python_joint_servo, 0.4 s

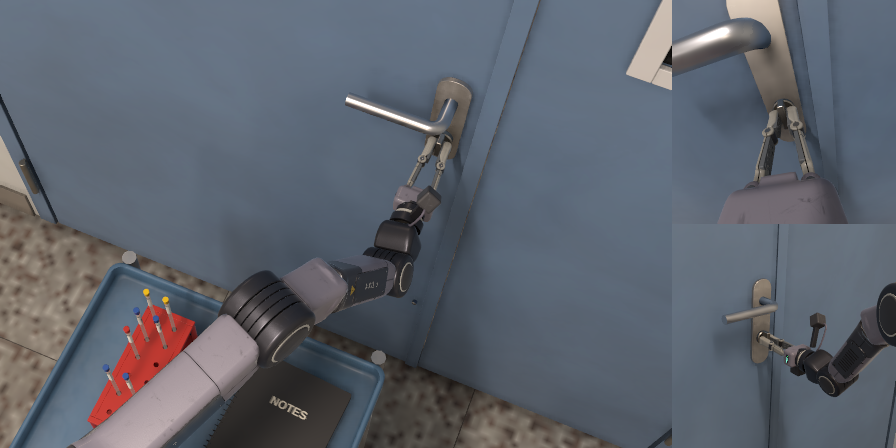R joints -21 76 63 -30 -54 19, 663 344 974, 71 71 0, 71 -71 0, 8. Camera 209 -257 2229, 20 39 -90, 92 -39 4
arm.servo_j([-0.371, 1.334, 1.108, -0.524, -0.940, 0.329])
arm.gripper.move(0.008)

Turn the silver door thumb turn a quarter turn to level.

arm.servo_j([-0.373, 1.336, 1.099, -0.535, -0.933, 0.919])
arm.gripper.move(0.000)
